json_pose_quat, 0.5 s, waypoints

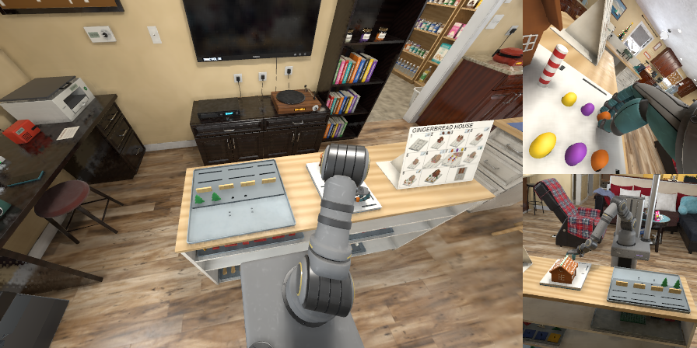R 368 -363 876, 1 -25 -97, -26 -94 24, 10, tips 12 27 104, 20 48 106, 5 50 105. Base. Camera 16 145 1554, 64 -11 -76, -17 -98 0
{"arm": {"position": [0.368, -0.363, 0.876], "rotation": [0.126, 0.983, -0.129, 0.020], "gripper": 0.010, "thumb": [0.012, 0.027, 0.104], "index": [0.020, 0.048, 0.106], "middle": [0.005, 0.050, 0.105]}, "base": [0.000, 0.000, 0.000]}

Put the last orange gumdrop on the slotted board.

{"arm": {"position": [0.367, -0.365, 0.872], "rotation": [0.019, 0.991, -0.130, 0.036], "gripper": 0.000, "thumb": [0.015, 0.040, 0.101], "index": [0.019, 0.039, 0.103], "middle": [0.005, 0.044, 0.102]}, "base": [0.000, 0.001, 0.000]}
